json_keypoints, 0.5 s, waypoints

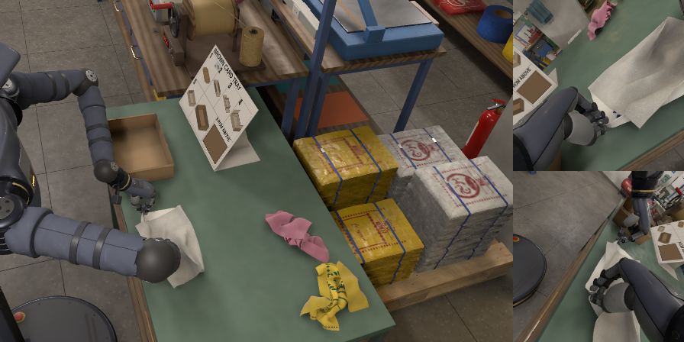R 405 -122 876, 0 0 -100, -1 100 0, 0, tips 15 41 125, 23 55 126, 6 57 125, -10 40 61, -21 39 55. L 428 101 876, 1 0 -100, -100 9 -1, 0, tips 15 -39 123, 25 -49 125, 5 -42 122, -10 -40 59, -21 -39 54. Base. Camera 226 -1037 2270, 33 62 -72, 93 -36 11
{"right": {"points": [405.2, -122.5, 996.1, 405.1, -132.5, 876.1, 405.0, -112.0, 876.1], "thumb": [14.7, 40.7, 124.8], "index": [23.5, 55.5, 125.8], "middle": [6.3, 56.9, 124.5], "ring": [-9.6, 40.1, 61.2], "little": [-20.8, 39.4, 55.1]}, "left": {"points": [426.5, 100.5, 995.6, 417.7, 101.6, 875.6, 437.6, 99.9, 875.7], "thumb": [14.8, -39.0, 123.5], "index": [24.8, -48.9, 125.3], "middle": [5.1, -42.2, 121.6], "ring": [-9.5, -39.6, 59.4], "little": [-21.2, -39.4, 54.1]}, "base": [0.0, 0.0, 0.000]}

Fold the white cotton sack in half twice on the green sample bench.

{"right": {"points": [404.5, -122.0, 1020.5, 404.4, -132.0, 900.5, 404.3, -112.0, 900.5], "thumb": [17.7, 65.6, 113.6], "index": [20.9, 42.1, 120.0], "middle": [5.7, 46.6, 119.6], "ring": [-9.5, 41.0, 57.5], "little": [-21.1, 40.4, 52.5]}, "left": {"points": [426.1, 100.7, 1020.4, 417.3, 101.9, 900.3, 437.3, 100.2, 900.5], "thumb": [17.6, -59.6, 114.7], "index": [20.0, -37.1, 120.0], "middle": [5.4, -38.3, 119.2], "ring": [-10.5, -41.3, 56.6], "little": [-21.3, -40.7, 51.4]}, "base": [-0.1, 0.0, 0.000]}
